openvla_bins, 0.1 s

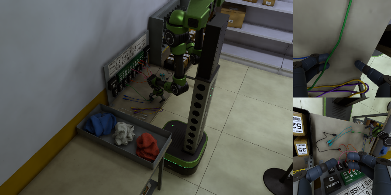R 256 -461 2280, -32 89 32, -20 27 -94, 22, tips 0 -20 129, 12 19 131, -12 19 131. L 86 34 2180, -13 71 69, 94 31 -15, 56, tips 0 37 135, 12 -35 136, -12 -36 136. Base. Camera 1490, 1 -74 -67

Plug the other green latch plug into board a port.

128 128 128 128 128 128 46 128 128 128 128 128 128 128 128 128 128 126 127 130 124 133 113 128 128 128 128 128 128 128 128 128 128 128 128
